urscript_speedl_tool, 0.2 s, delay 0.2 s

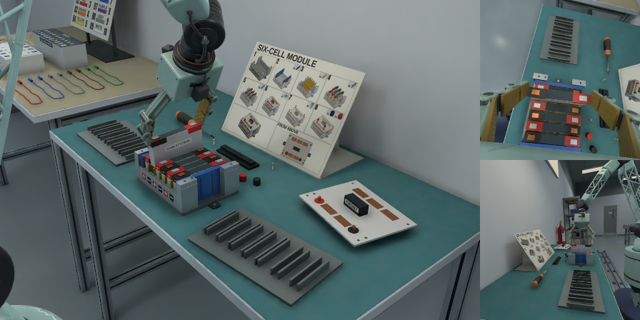R -166 517 1160, -27 87 42, 78 -6 63, 147. Camera 668, 0 46 89, 100 0 0

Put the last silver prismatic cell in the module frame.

speedl(in_tool([-0.013, -0.002, 0.020, 0.00, 0.00, 0.00]), a=5)
rq_move(67)
